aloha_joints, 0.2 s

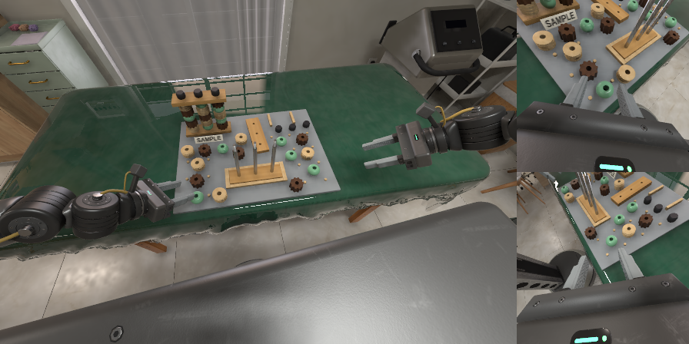R joints 100 102 -105 128 -46 25 -121, 357 -391 174, 33 69 -65, 90 -43 0, 54. L joints 67 57 -96 139 -23 -37 -98, 419 137 91, 45 -62 -64, -81 -58 -1, 54. Torso joints 676. Camera 118 -17 593, 52 -13 -84, -24 -97 0
[1.168, 0.994, -1.683, 2.419, -0.398, -0.640, -1.710, 0.49, 1.747, 1.779, -1.832, 2.234, -0.801, 0.429, -2.108, 0.49, 0.676]

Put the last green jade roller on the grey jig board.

[1.269, 1.087, -1.657, 2.353, -0.484, -0.356, -1.733, 0.73, 1.747, 1.779, -1.831, 2.234, -0.802, 0.429, -2.108, 0.49, 0.676]
